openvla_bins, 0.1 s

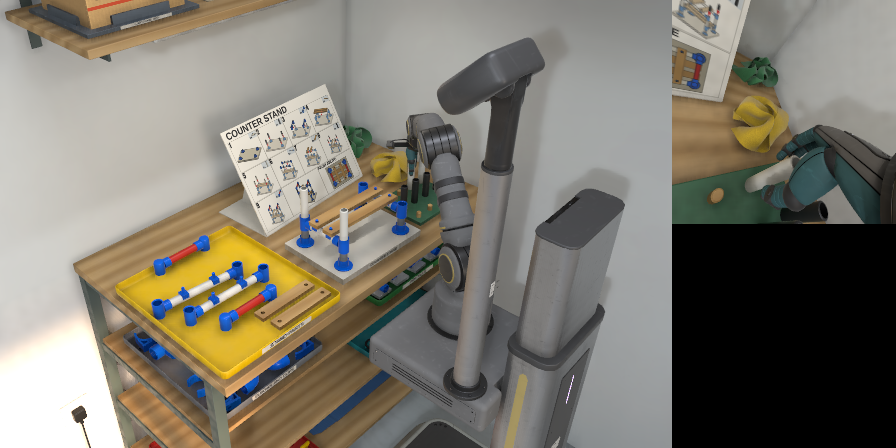R 219 -163 2029, 0 82 57, 10 -56 82, 34, tips 13 16 104, 18 63 106, 3 62 105. Base. Camera 1097, 0 -82 -57

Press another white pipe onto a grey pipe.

128 128 128 128 128 128 110 128 128 128 128 128 128 128 128 128 128 128 128
